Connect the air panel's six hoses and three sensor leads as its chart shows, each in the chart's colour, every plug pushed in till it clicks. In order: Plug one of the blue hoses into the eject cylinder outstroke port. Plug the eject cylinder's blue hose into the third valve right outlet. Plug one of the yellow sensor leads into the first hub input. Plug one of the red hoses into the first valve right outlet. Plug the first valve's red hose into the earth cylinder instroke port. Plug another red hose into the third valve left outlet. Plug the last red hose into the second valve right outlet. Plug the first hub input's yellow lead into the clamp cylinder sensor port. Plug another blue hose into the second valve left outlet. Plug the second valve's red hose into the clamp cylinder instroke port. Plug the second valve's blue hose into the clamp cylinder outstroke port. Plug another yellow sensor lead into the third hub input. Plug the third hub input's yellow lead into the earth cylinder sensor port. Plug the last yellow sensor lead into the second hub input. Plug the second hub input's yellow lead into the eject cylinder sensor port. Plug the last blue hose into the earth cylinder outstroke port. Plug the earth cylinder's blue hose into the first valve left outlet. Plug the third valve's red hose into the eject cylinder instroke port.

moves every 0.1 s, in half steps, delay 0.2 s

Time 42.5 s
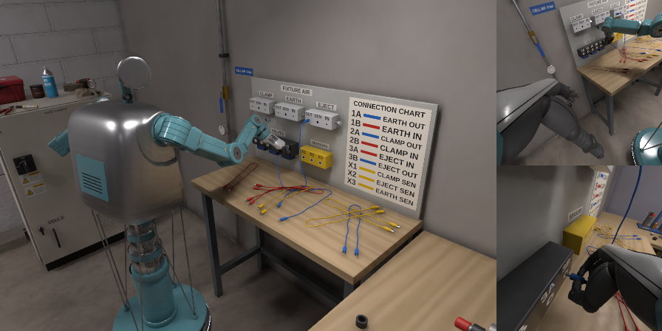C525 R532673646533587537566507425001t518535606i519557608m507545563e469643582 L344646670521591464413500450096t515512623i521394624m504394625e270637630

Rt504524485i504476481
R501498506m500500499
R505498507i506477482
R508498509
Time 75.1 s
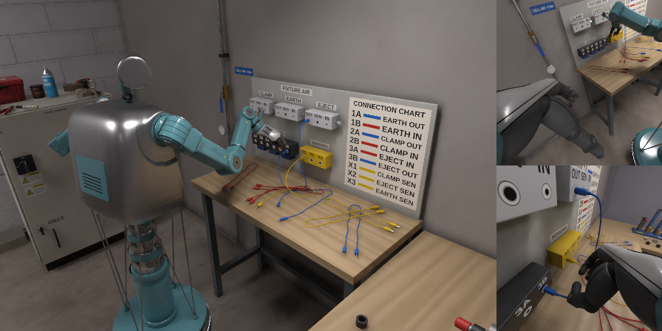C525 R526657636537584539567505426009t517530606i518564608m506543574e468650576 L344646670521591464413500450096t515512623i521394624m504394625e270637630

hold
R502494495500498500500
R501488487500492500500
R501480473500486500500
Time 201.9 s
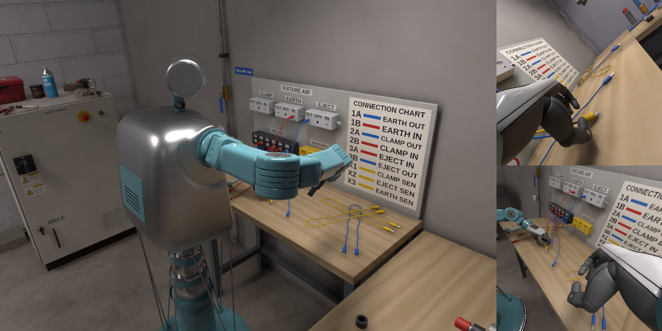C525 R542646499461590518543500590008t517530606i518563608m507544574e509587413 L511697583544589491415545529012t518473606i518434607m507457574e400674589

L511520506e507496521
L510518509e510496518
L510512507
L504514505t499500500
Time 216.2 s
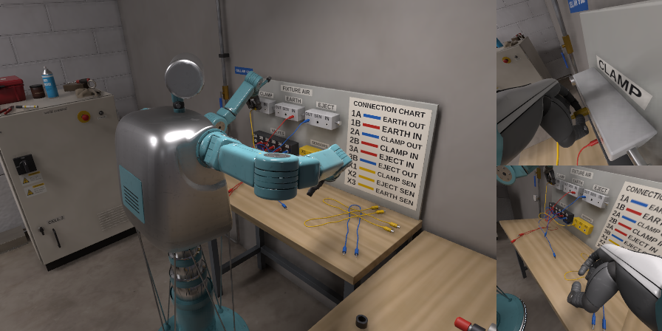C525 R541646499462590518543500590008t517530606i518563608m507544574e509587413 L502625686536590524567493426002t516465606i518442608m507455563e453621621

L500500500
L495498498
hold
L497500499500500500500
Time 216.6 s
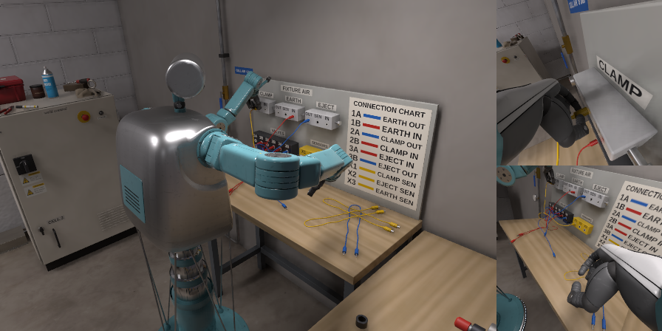C525 R542646499461590518543500590008t517530606i518563608m507544574e509587413 L502625686536590524566493426002t516465606i518442608m507455563e453623621

L497498499t504476483i506523482m500500499
hold
hold
L500500500t502487493i503513492
Lt500501500i500501500m500500501
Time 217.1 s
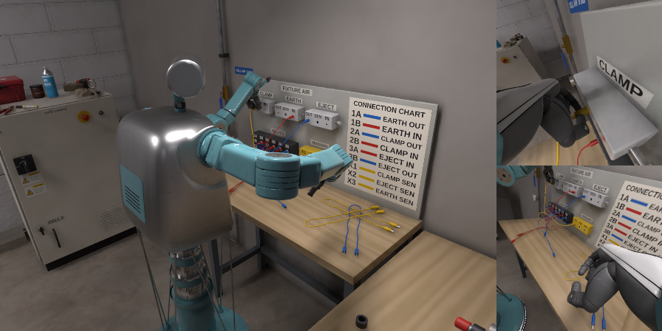C525 R542646499461590518543500590008t517530606i518563608m507544574e509587413 L502625686536590524566493425002t517465606i518442609m507455562e453623621

L500500500i500499500
Lt500502500i500498500
Lt500502500i500498499
Lt500503500i500497500
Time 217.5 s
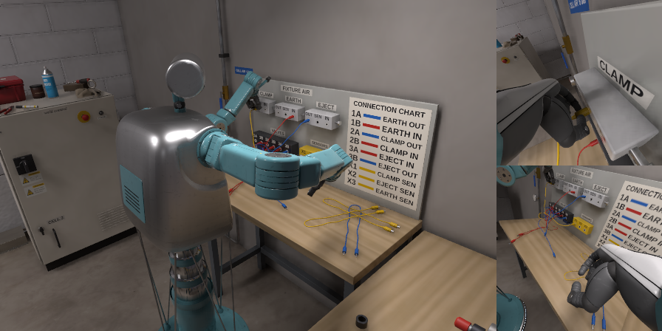C525 R542646499461590518543500590008t517530606i518563608m507544574e509587413 L502625686536590524566493426004t517467607i518441609m507455563e453623621

Lt500505501i499495499m500501504
Lt501503500m500500506
Lt501503499i500496499m500500506
L497496499t501500499i500498500m499500506
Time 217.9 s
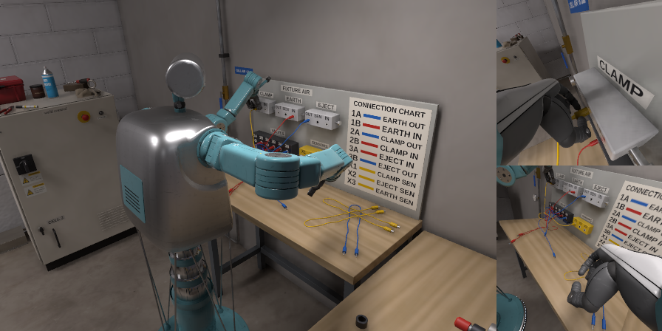C525 R542646499461590518543500590008t517530606i518563608m507544574e509587413 L502625686536590524566493426011t517471607i518436608m507456567e453623621

L494488496m499501505
L490480491m500501504
L485474487
L478470479
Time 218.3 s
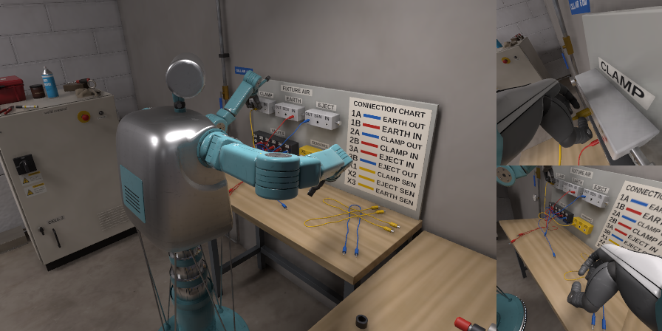C525 R542646499461590518543500590008t517530606i518563608m507544574e509587413 L501623685536590524566493426011t518472606i518434608m506456573e453622621

L469468474e513512479
L459470466e531518451
L454474459e538518437
L453480457e533516442
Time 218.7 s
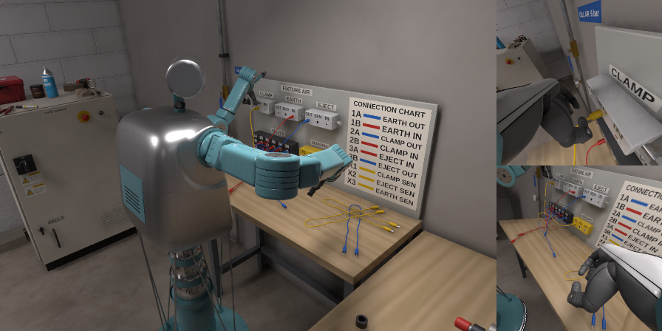C525 R542646499461590518543500590008t517530607i518563608m507544574e509587413 L494616680537590524566493425011t518472606i518434608m506456574e455625617

L458486464e526510454
L470492476e516506467
L481494486e509502481
L492498492
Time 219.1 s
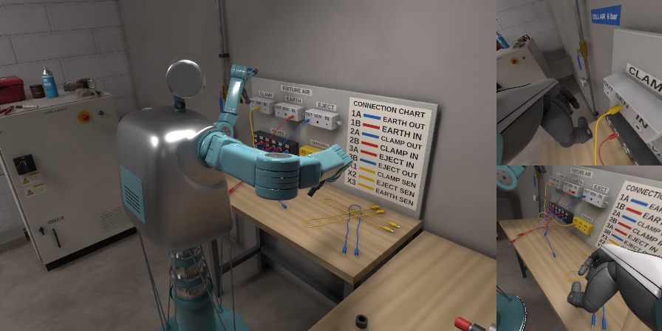C525 R542646499461590518543500590008t517530606i518563608m507544574e509587413 L486613672537590524566493425011t518472606i518434608m506456574e461627607

hold
hold
hold
hold
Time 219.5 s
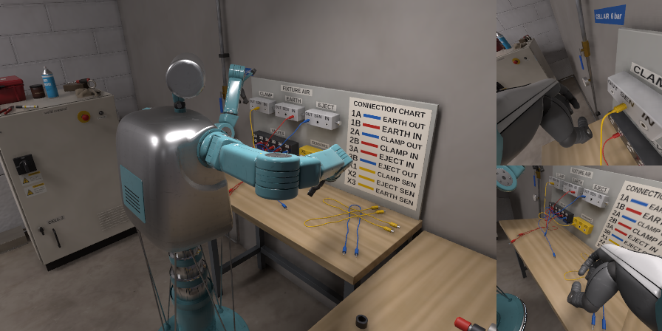C525 R542646499461590518543500590008t517530606i518563608m507544574e509587413 L485613671536590524566493426011t518472606i518434608m506456574e461627606

L501496502502502499500
L504490505506506499500
L511476510512512501500e494498511
L520464515519520505500e487498521
L528450518528526505500e484498529
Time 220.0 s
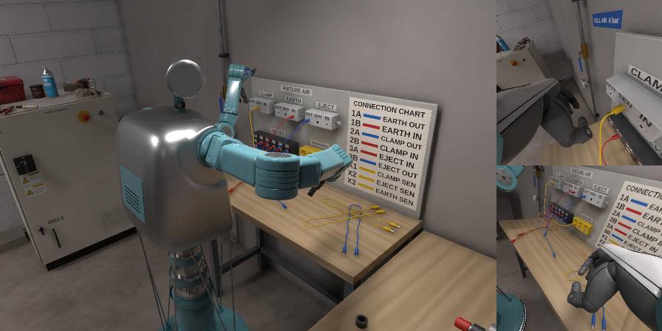C525 R542646499461590518543500590008t517530606i518563608m507544574e509587413 L486610673537589526563496422011t518472606i518434608m506456574e461627607

L538440516536534506500e479500533
L549430511542542510500e476498539
L558426503546550515500e471496543
L568430490550556520500e464496548
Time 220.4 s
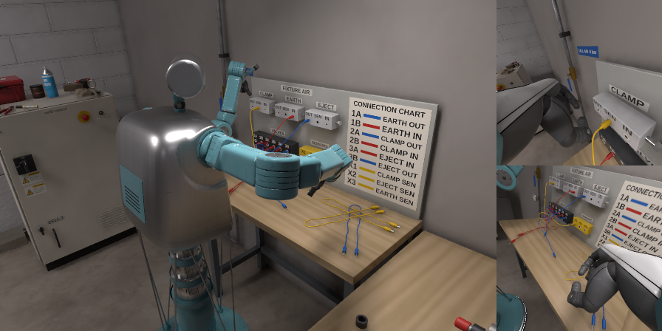C525 R542646499461590518543500590008t517530606i518563608m507544574e509587413 L494598676540584538543520412011t518472606i518434608m506456574e457626614

L577438475553560527500e457496552
L585456460556564534500e450494555
L590482445560568542500e443496553
L587514434559568546500e439498551
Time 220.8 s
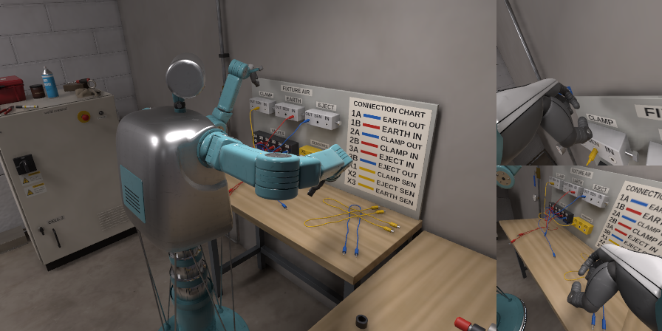C525 R542646499461590518543500590008t517530606i518563608m507544574e509587413 L509585672542575551498557418011t518472606i518434608m506456574e449624624

L580548424557566551500e436500548
L569580418556564554500e434500544
L555608415555564555500e433502540
L537636414553564556500e432504534
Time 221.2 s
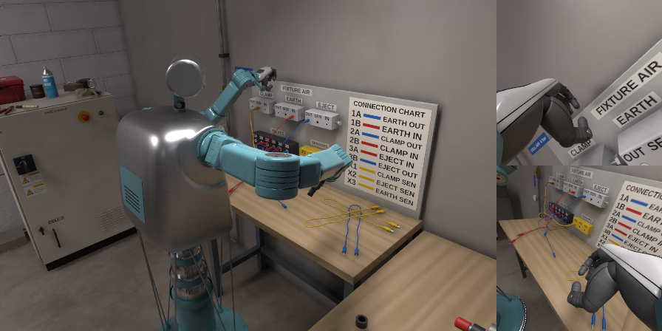C525 R542646499461590518543500590008t517530606i518563608m507544574e509587413 L526593658542566562443572461011t518472606i518434608m507456574e436624634

L517660414546562554500e430502530
L494674415537562554500e431500526
L469682420530560553500e432500523
L447680423521556548500e434498520
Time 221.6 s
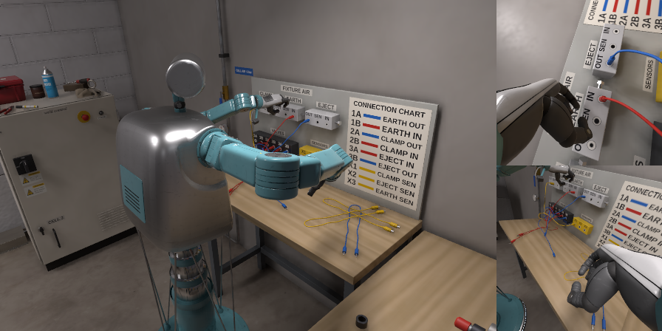C525 R542646499461590518543500590008t517530606i518563608m507544574e509587413 L530624640545562565413547515011t518472606i518434608m506456574e423624640

L430678424514552546500e439496516
L419654430510550542500e445492513
L412634434504546535500e450492511
L413614440500540530500e456494508
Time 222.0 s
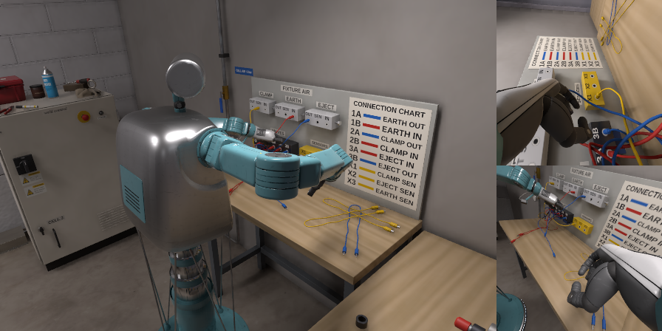C525 R542646499461590518543500590008t517530606i518563608m507544574e509587413 L517659625547568556416515553012t518472606i518434608m507456574e410624644

L418592447498532525500e463492505
L427572453496526521500
L439554461496522517500
L452540471497516512500
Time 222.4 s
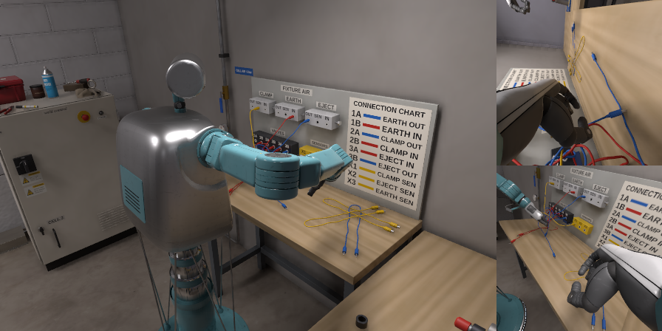C525 R542646499461590518543500590008t517530606i518563608m507544574e509587413 L500680613546577544430501571011t518472606i518434608m507456574e402623645

L470524482497510508500
L485512491
hold
hold
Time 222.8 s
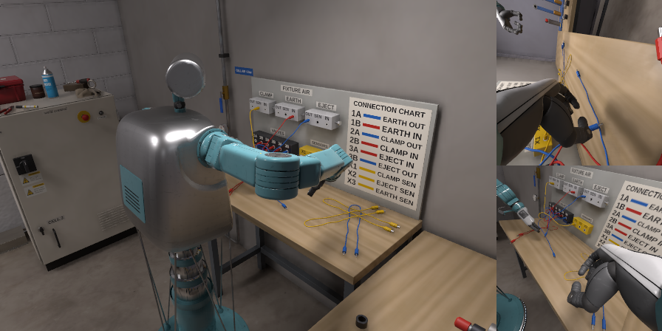C525 R542646499461590518543500590008t517530606i518563608m507544574e509587413 L493686609545580539436498577011t518472606i518434608m507456574e399623645

L503500501
L510502507
L517506514
L527512523
L534514529
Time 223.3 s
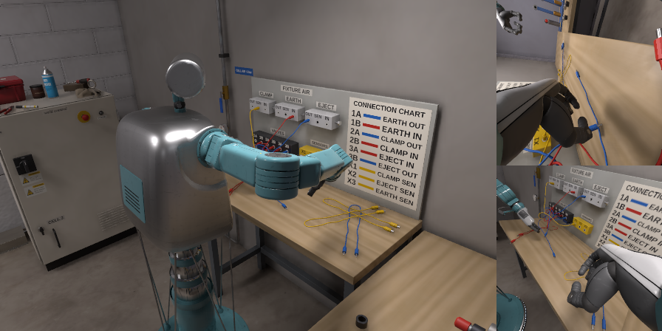C525 R542646499461590518543500590008t517530606i518563608m507544574e509587413 L494686609544581539436498577011t518472606i518434608m507456574e400622645

L531512526
L524508520
L511506510
hold
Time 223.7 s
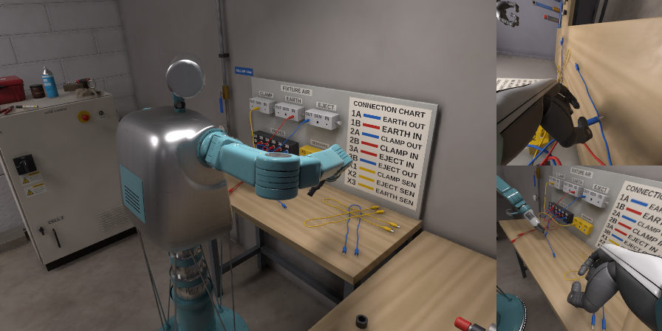C525 R542646499461590518543500590008t517530606i518563608m507544574e509587413 L500689615544581539436498577011t518472606i518434608m507456574e405622645

hold
L501506502
L503514503501502502500
L505526502500502504500
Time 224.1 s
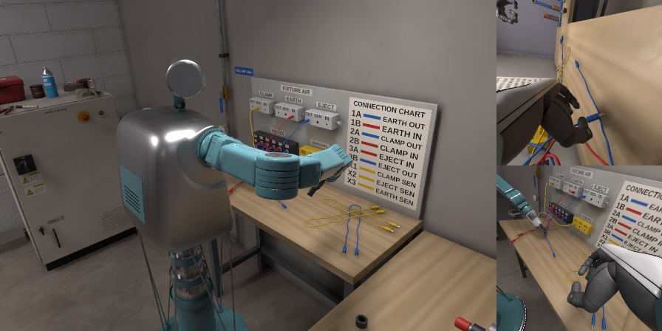C525 R542646499461590518543500590008t517530606i518563608m507544574e509587413 L501690616545581539436498577011t518472606i518434608m507456574e405622645

L507530506500500504500
L510528507500500504500
L511522510
L515514513
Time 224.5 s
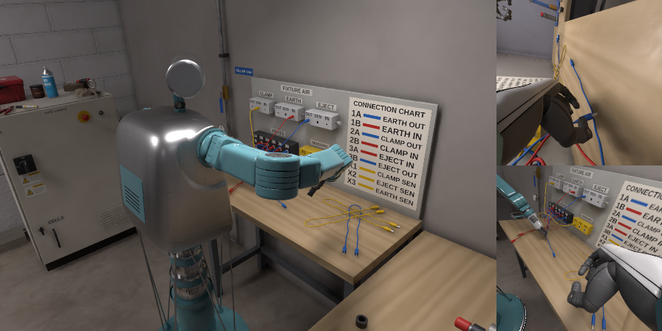C525 R542646499461590518543500590008t517530606i518563608m507544574e509587413 L502696617542582539437496577011t518472606i518434608m507456574e409623644

L515510515
L514506511
L510504507
hold
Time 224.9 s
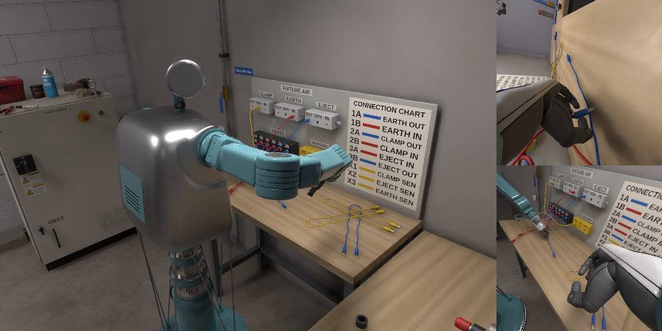C525 R542646499461590518543500590008t517530606i518563608m507544574e509587413 L505698619542582539437496577011t518472606i518434608m507456574e412623644

hold
L500500500
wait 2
Lt500495500i500505500
hold
Li501505500
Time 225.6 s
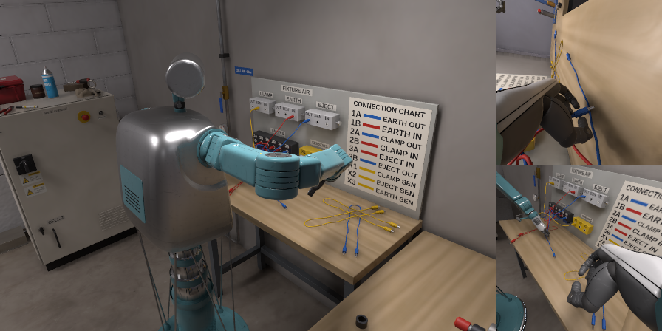C525 R542646499461590518543500590008t517530606i518563608m507544574e509587413 L506698620542582539437496577011t518471606i518434608m507456574e413623643

Li501505500
Li501505500
Lt500499500i500505500
Lt500501500i500501499
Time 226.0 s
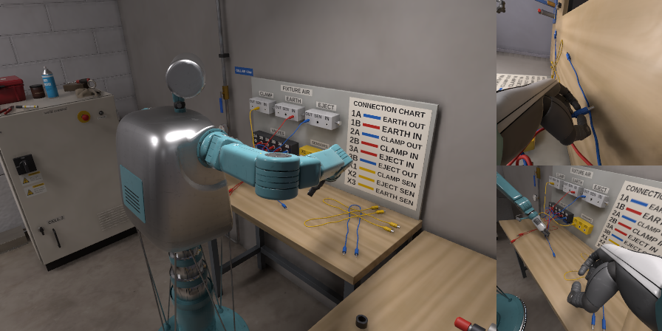C525 R542646499461590518543500590008t517530606i518563608m507544574e509587413 L506698620542582539437496577003t518467606i518441608m507456574e413623643

Lt501497498i501503497m500500498
Lt501493496i501506495m500500497
Li501507496m500500497
Lt500492497i501507497m500500497
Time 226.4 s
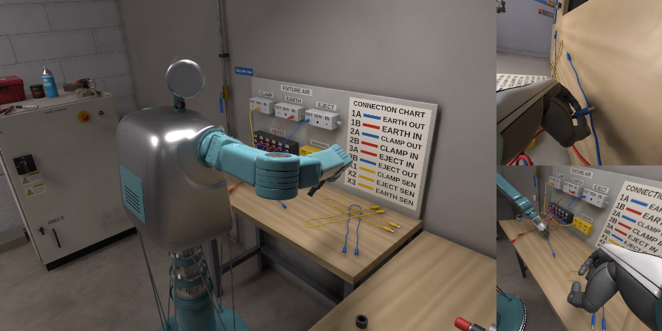C525 R542646499461590518543500590008t517530606i518563608m507544574e509587413 L506698620542582539437496577002t518467606i519443607m507456573e413623643

Lm500500497
Li502508497m500500497
Lm500500497
Lt501492496m500500497
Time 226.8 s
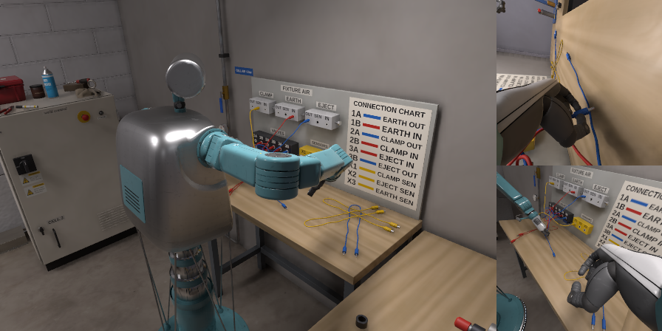C525 R542646499461590518543500590008t517530606i518563608m507544574e509587413 L506698620542582539437496577001t517465606i519443607m507456569e413623643

hold
Li500508496m500500497
L499500498t501491495i500509495m500500497
L497498497t502491495
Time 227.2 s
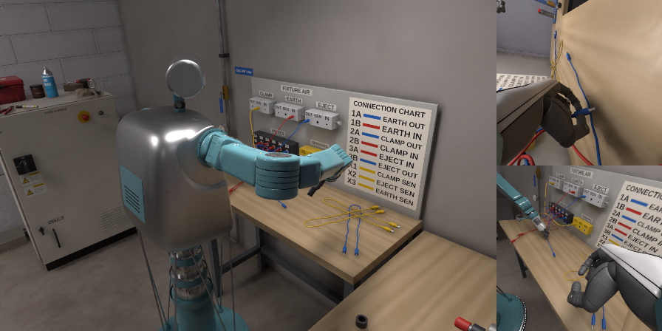C525 R542646499461590518543500590008t517530606i518563608m507544574e509587413 L506698620542582539437496577001t517465606i520444608m507456566e413623643

L491494495t502490495i502510495m500499498
L487488490
L482482484
L478476479
